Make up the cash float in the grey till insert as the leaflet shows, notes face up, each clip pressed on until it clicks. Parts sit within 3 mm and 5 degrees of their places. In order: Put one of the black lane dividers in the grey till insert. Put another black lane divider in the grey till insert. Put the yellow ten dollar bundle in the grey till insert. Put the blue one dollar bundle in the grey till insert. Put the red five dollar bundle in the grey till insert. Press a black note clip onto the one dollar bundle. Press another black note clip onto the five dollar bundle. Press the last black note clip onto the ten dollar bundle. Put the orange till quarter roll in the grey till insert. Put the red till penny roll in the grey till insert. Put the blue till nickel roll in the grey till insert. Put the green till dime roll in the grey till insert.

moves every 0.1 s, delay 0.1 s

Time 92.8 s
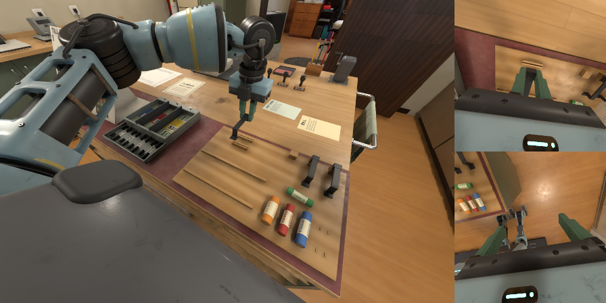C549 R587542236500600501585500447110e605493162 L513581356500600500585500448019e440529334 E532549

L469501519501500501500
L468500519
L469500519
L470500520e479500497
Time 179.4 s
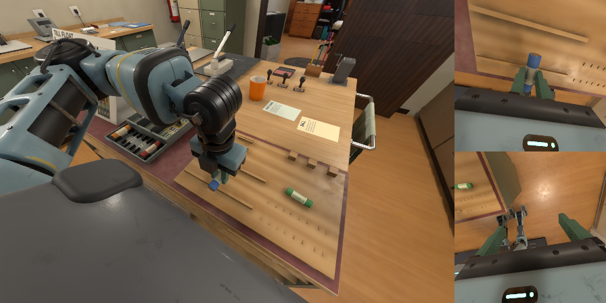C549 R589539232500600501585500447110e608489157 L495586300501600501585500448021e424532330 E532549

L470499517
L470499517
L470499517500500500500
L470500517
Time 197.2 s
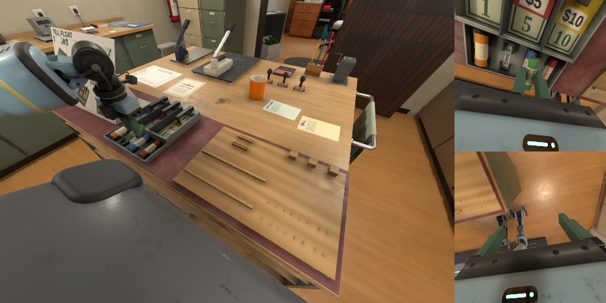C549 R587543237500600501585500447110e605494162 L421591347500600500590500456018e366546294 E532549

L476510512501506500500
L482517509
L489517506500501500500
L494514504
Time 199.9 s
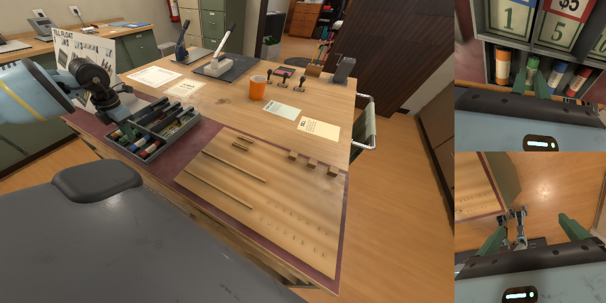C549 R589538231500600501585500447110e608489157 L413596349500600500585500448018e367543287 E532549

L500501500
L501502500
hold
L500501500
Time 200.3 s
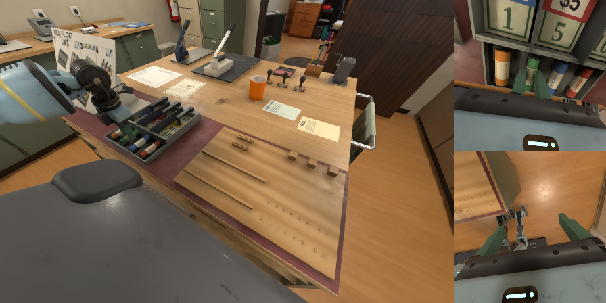C549 R589538231500600501585500447110e608489157 L413597349500600500585500448018e367543287 E532549

L500501500
L500502499
hold
L499501500
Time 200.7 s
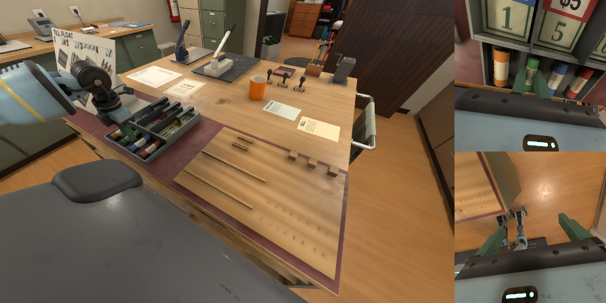C549 R589538231500600501585500447110e608489157 L413597349500600500585500448018e367543287 E532549

hold
L500501500
L500501500
L500501500
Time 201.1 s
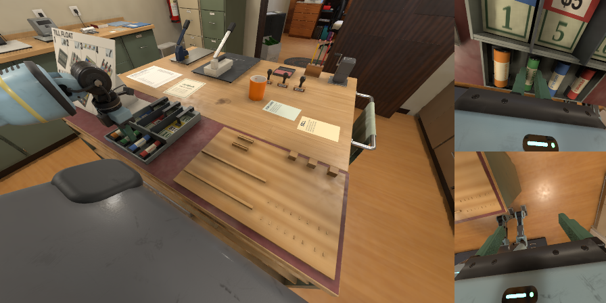C549 R589538231500600501585500447110e608489157 L413598349500600500585500448018e367543287 E532549

L500501500
L500501500
L500501500
hold
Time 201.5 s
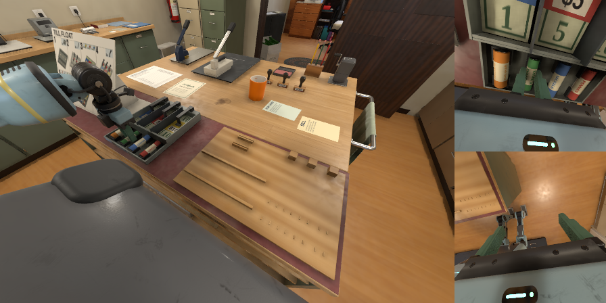C549 R589538231500600501585500447110e608489157 L413598349500600500585500448018e367543287 E532549

L500501500
hold
hold
L500501500500500500515
L500501500500500500508
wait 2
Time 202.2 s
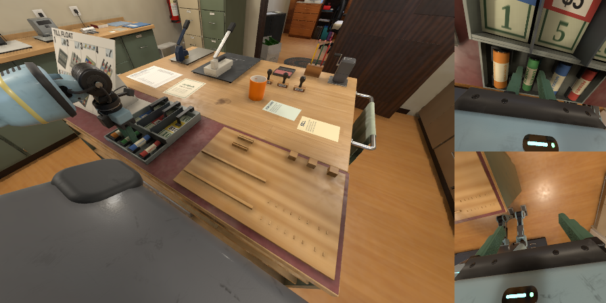C549 R589538231500600501585500447110e608489157 L413598349500600500585500448031e367543287 E532549

hold
hold
L500493500
L501486500
L501479500
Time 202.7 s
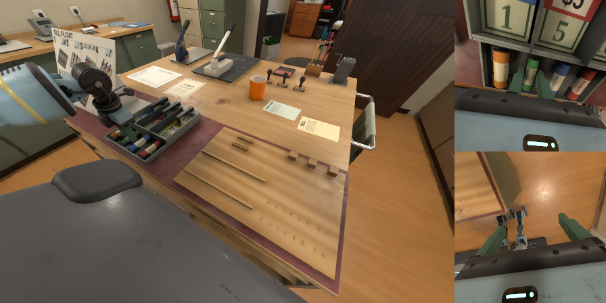C549 R589538231500600501585500447110e608489157 L413597349500600500585500448026e367543287 E532549

L501473501500500501509
L503470502
L506469504500501500521
L509470507
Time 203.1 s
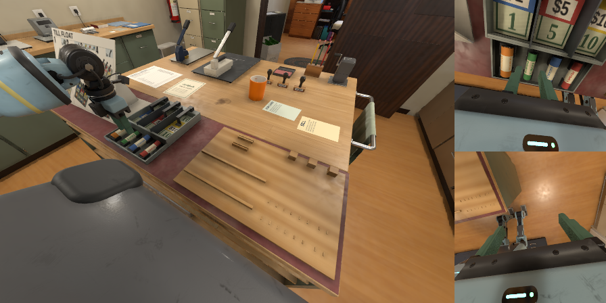C549 R589538231500600501585500447110e608489157 L414586349500600500585501448035e368542288 E532549

L513472510500500500520
L517475513
L520478515500500500514
L522481517
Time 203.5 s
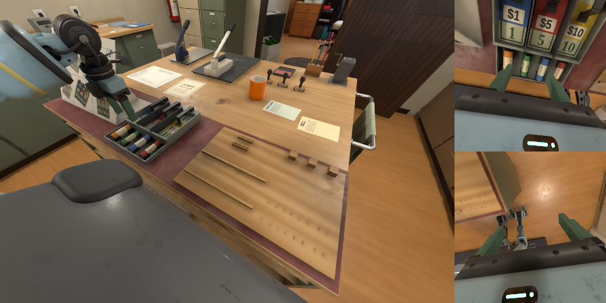C549 R589538231500600501585500447110e608489157 L419574353500600501585500447069e372540295 E532549

L524484517499500500512
Re500500501 L525484517e521488523
L524484517500500500510
L522484517
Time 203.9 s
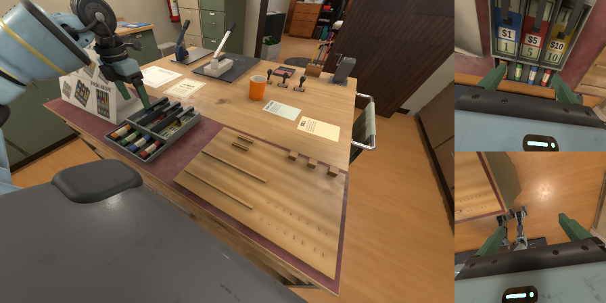C549 R589538232500600501585500447110e608489157 L429567361500600499585500447094e381536306 E532549

L521488515500500501506
L517491513
L513493509501500500500
L506496505
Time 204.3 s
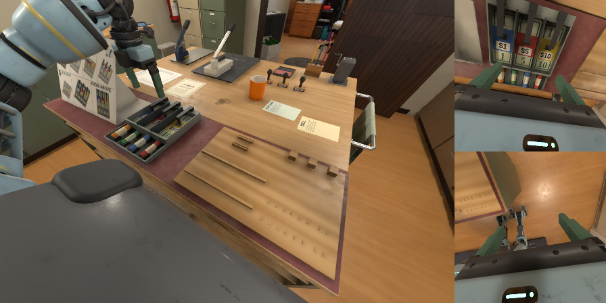C549 R589538232500600501585500447110e608489157 L438561367499600499585500447110e390532314 E532549

hold
L500500500
hold
hold
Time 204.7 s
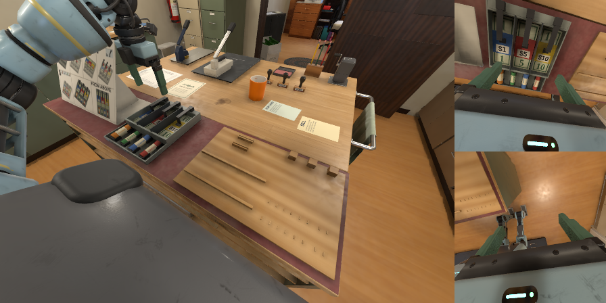C549 R589538231500600501585500447110e608489157 L440560369500600500585500447110e391531315 E532549

hold
hold
hold
hold
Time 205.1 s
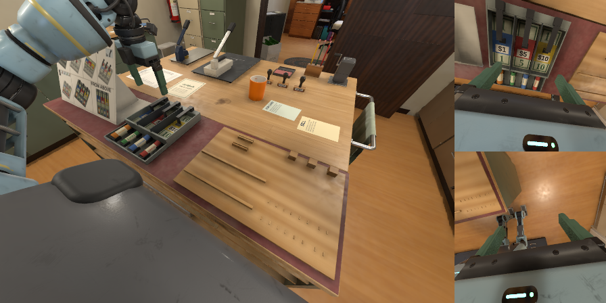C549 R589538231500600501585500447110e608489157 L440560368500600500585500447110e391531315 E532549

hold
hold
hold
hold
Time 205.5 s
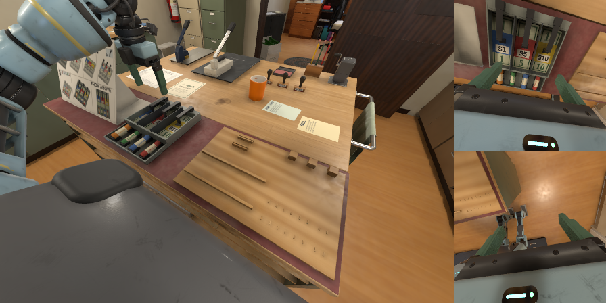C549 R589538231500600501585500447110e608489157 L440560368500600500585500447110e391531315 E532549

done
